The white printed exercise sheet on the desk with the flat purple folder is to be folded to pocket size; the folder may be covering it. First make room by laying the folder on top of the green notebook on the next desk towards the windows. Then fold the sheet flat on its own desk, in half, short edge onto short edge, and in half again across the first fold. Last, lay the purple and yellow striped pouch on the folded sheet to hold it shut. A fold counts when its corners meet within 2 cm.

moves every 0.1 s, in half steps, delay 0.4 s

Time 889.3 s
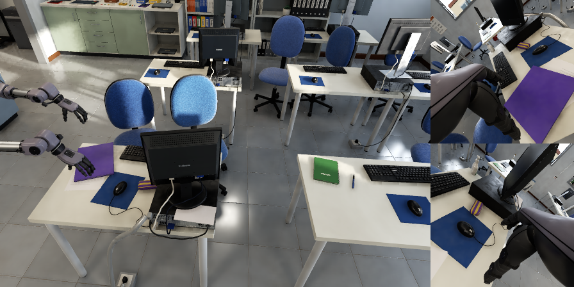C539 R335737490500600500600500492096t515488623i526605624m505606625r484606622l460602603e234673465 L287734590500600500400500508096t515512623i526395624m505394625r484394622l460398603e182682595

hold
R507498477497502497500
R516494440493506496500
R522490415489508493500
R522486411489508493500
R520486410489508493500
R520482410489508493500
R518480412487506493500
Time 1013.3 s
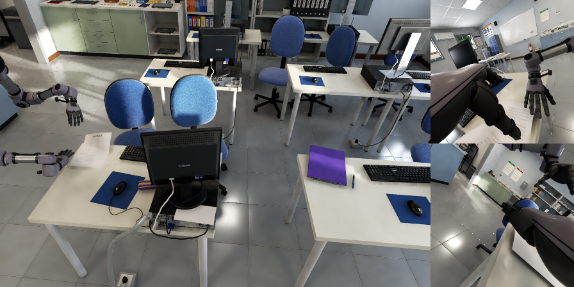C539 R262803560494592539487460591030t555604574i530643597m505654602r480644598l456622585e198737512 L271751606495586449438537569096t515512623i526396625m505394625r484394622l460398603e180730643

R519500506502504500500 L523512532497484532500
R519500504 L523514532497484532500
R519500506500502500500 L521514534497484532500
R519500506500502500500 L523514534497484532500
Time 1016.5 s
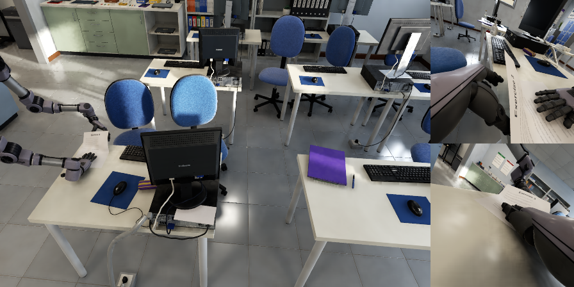C539 R290817568499591542498458591030t555604574i530644596m505654601r480645597l456622585e233734514 L298793620496562421400495501096t516512623i526396625m505394625r484394622l461401605e206733633

L494480443505504497500
Ri500497503 L495484441505504497500
Rr500498502 L496488448505506497500
L497494467
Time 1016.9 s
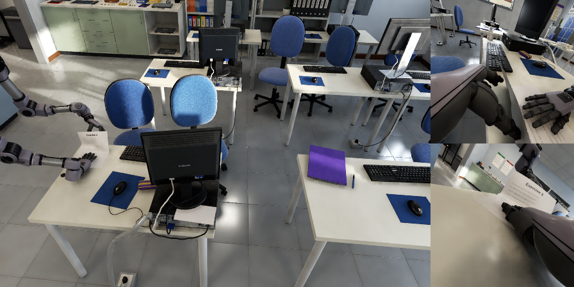C539 R290817569499591542498458591030t555604574i530644597m505654601r480645597l456622585e233734514 L297784610499568427400500501096t516512623i526396625m505394625r484394622l461401605e197736625

Rm500497504
hold
L500500500
Rm500497503
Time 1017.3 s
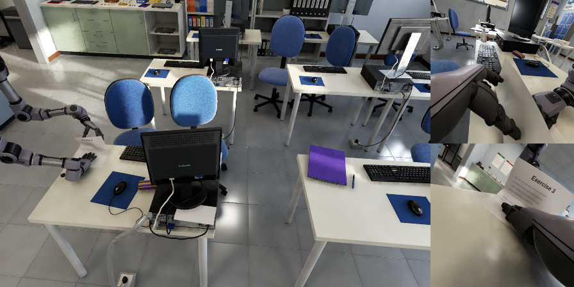C539 R290817568499591542498458591030t555604574i530643597m505654602r480645598l456622585e233734513 L297781599498571429400502504096t516512623i526396625m505394625r484394622l461401605e196738614

Rm500496503
Rm500497502
Rm500497503r500499501
Rm500497503 L498500498
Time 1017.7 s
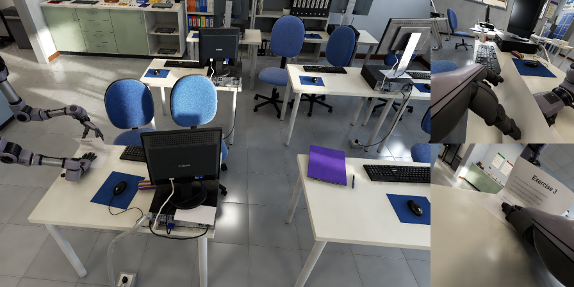C539 R290817568499591542498458591030t555604574i530643597m505654602r480644598l456622585e233734513 L297781598498571429400502505096t516512623i526396625m505394625r484394622l461401605e196738613

L500502484501502496500
L500506465499506494500
Ri500498502 L500508457499508494500
L499506459499508494500
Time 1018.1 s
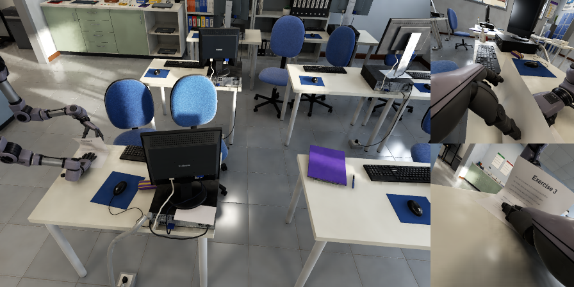C539 R290817569499591542498458591029t555604574i530643597m505653602r480645598l456622585e233734513 L297781598498571429400502505096t516512623i526396625m505394625r484394622l461401605e196738613

L499508461500508492500
L499510461500508492500
Rm500497504 L498514463500512490500
Rr500499501 L498516465501514488500
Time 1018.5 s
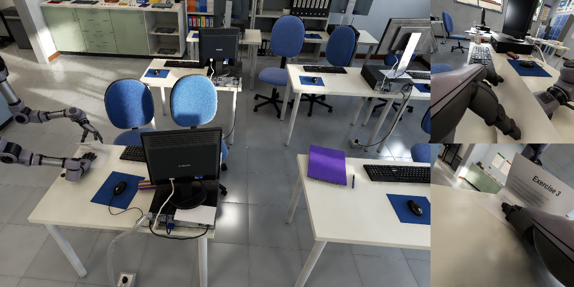C539 R290817569499591542498458591029t555604574i530643597m505653602r480644598l456622585e233734513 L297782591498571429401506509096t516512623i526396625m505394625r484394622l461401605e196738608

L497518469503516488500
L498518471502516490500
L498510481499510494500
hold
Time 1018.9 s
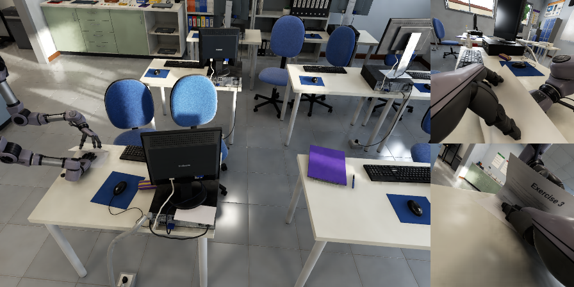C539 R290817568499591542498458591029t555604574i530643597m505653602r480645598l456622585e233734513 L297784583497571430402513517096t516512623i526396625m505394625r484394622l461401605e198738603

hold
L500502500
hold
L500500500
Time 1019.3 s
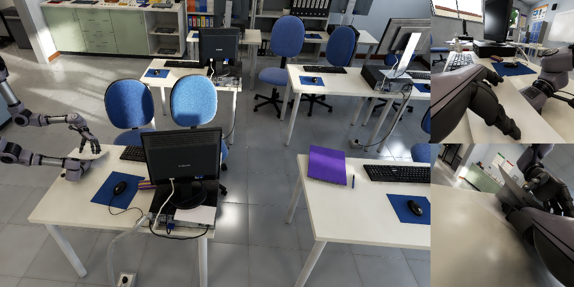C539 R290817568499591542498458591029t555604574i530643597m505653602r480645598l456622585e233734513 L296787578495572430405519525096t516512623i526396625m505394625r484394622l461401605e200737601

hold
hold
hold
R498492498494500501500
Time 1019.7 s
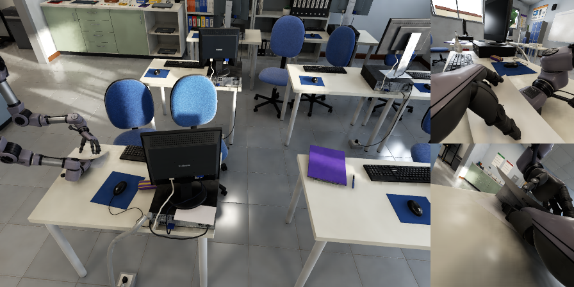C539 R290817568499591542498458591029t555604574i530643597m505653602r480644598l456622585e233734513 L296787578495572430405519525096t516512623i526396625m505394625r484394622l461401605e200737601

R498480498
R498480500i500500501r500501500
R498486498i500501499m500501499r500501499
R500492484498500500500i500501498m500503497
R497496467 L500500498
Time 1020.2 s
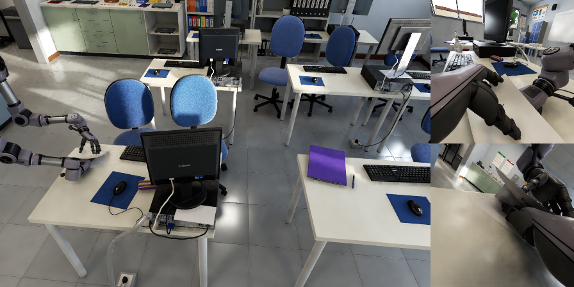C539 R290816568499591541498459591028t555604574i530642598m505652604r480644598l456622585e232734514 L296787578495572430405519525096t516512623i526396625m505394625r484394622l461401605e200737601

R495500450i500499500 L501502496500498500500
R495500439i500499500
R494498435500502500500i500503496 L501502496500498500500
R492498435 L503502497
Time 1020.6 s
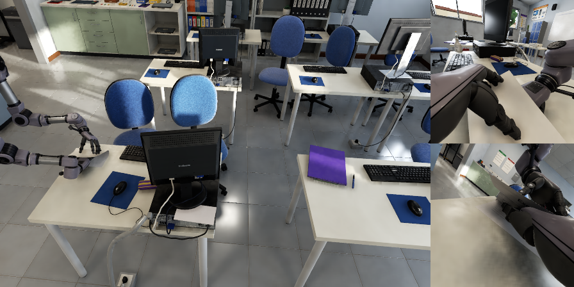C539 R290813566499592539498461592028t555604574i530641600m505653603r480645598l456622585e228735513 L296787578495572430405519525096t516512623i526396625m505394625r484394622l461401605e200737601

R494500435500502500500 L501506496500498500500
R497500434 L503506497
R497498434500502500500 L502510492500498500500
R497498432 L502512490500496500500
